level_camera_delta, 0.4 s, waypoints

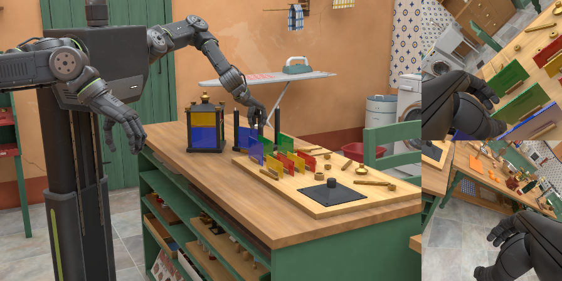R -188 271 959, 0 100 0, 98 0 -17, 40, tips 13 13 104, 18 66 105, 3 66 106, -10 66 102, -23 68 92. L 157 417 1716, -1 100 2, -90 0 -43, 24, tips 12 -21 105, 20 -58 105, 5 -58 105, -9 -33 55, -18 -33 50. Base. Camera 572, -1 26 96, 100 3 0

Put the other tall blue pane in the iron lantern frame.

R500500500500500500501t500500500i500500500m500500500r500501500l500500500 L496517474498510500501t500501500i500500500r500500500l500500499 B500500500
